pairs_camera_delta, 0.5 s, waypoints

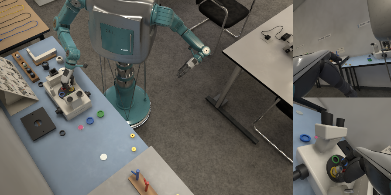R -487 -70 1623, -4 55 83, -55 69 -48, 9, tips 11 29 125, 18 61 126, 7 45 70. L 217 -166 1700, -72 58 38, 18 -37 91, 96, tips 15 12 123, 21 -106 124, 4 -106 125. Base. Camera 1471, 6 -54 -84

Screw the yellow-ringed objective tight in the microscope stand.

R: position x=+1 y=+0 z=+0 grip=+7 thumb thumb_x=+2 thumb_y=-5 thumb_z=+0 index index_x=+0 index_y=+4 index_z=+0 middle middle_x=+0 middle_y=+0 middle_z=+0 | L: position x=+0 y=+0 z=+0 | base forward=+0 left=+0 turn_left=+0.0
